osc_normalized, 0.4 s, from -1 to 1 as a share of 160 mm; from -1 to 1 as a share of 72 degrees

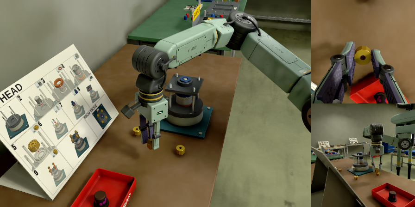R 676 107 94, 0 0 -100, -78 62 0, 26. Base. Camera 451 714 643, 28 -79 -55, -95 -32 -1

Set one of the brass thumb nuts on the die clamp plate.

[-0.142, -0.427, 0.358, 0.000, 0.000, -0.121, 0.73, 0.000, 0.000, 0.000]
